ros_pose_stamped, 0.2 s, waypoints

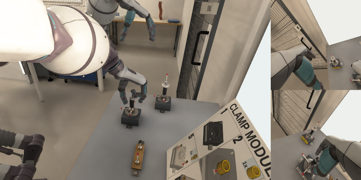R 719 -156 111, 0 0 -100, 100 -7 0, 28, tips 21 24 153, 22 91 155, 9 55 93. L 774 14 335, 0 0 -100, -100 0 0, 119, tips 21 14 152, 30 -130 154, 6 -130 154. Base. Camera 582 -694 496, 22 83 -52, 97 -24 3
right_pose: {position: {x: 0.7189, y: -0.1562, z: 0.1109}, orientation: {x: -0.732, y: -0.681, z: 0.002, w: 0.001}}
right_gripper: {position: 0.0280}
right_thumb: {thumb_x: 0.0213, thumb_y: 0.0245, thumb_z: 0.1533}
right_index: {index_x: 0.0220, index_y: 0.0908, index_z: 0.1547}
right_middle: {middle_x: 0.0085, middle_y: 0.0549, middle_z: 0.0932}
left_pose: {position: {x: 0.7742, y: 0.0140, z: 0.3345}, orientation: {x: 0.707, y: -0.707, z: 0.000, w: 0.000}}
left_gripper: {position: 0.1190}
left_thumb: {thumb_x: 0.0214, thumb_y: 0.0135, thumb_z: 0.1519}
left_index: {index_x: 0.0299, index_y: -0.1296, index_z: 0.1536}
left_middle: {middle_x: 0.0058, middle_y: -0.1301, middle_z: 0.1545}
base: {forward: 0.0000, left: 0.0000, turn_left: 0.000}

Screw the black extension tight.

right_pose: {position: {x: 0.7181, y: -0.1554, z: 0.1109}, orientation: {x: -0.680, y: -0.734, z: 0.002, w: 0.001}}
right_gripper: {position: 0.0276}
right_thumb: {thumb_x: 0.0215, thumb_y: 0.0246, thumb_z: 0.1533}
right_index: {index_x: 0.0219, index_y: 0.0910, index_z: 0.1546}
right_middle: {middle_x: 0.0085, middle_y: 0.0548, middle_z: 0.0931}
left_pose: {position: {x: 0.7740, y: 0.0139, z: 0.3345}, orientation: {x: 0.707, y: -0.707, z: 0.000, w: 0.000}}
base: {forward: -0.0001, left: -0.0003, turn_left: 0.000}
